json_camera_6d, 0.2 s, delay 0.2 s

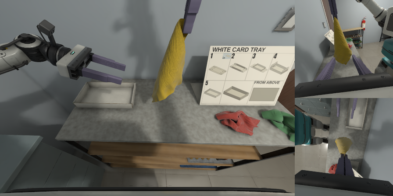R 109 -194 277, 0 66 75, 3 -75 66, 2. L -99 -90 370, 94 23 25, -1 75 -66, 70. Base. Head 0 49. Camera 1353, 0 -66 -75
{"right": {"position": [0.109, -0.194, 0.277], "rotation": [-1.000, -0.024, 0.018, 0.030, -0.751, 0.659], "gripper": 0.002}, "left": {"position": [-0.099, -0.090, 0.370], "rotation": [0.341, -0.614, -0.712, -0.012, 0.754, -0.656], "gripper": 0.070}, "base": [0.000, 0.000, 0.000], "head": [0.000, 0.848]}

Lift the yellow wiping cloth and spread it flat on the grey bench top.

{"right": {"position": [0.109, -0.194, 0.277], "rotation": [-1.000, -0.024, 0.018, 0.030, -0.751, 0.659], "gripper": 0.000}, "left": {"position": [-0.099, -0.090, 0.370], "rotation": [0.341, -0.614, -0.712, -0.012, 0.755, -0.656], "gripper": 0.070}, "base": [0.000, 0.000, 0.000], "head": [0.003, 0.847]}
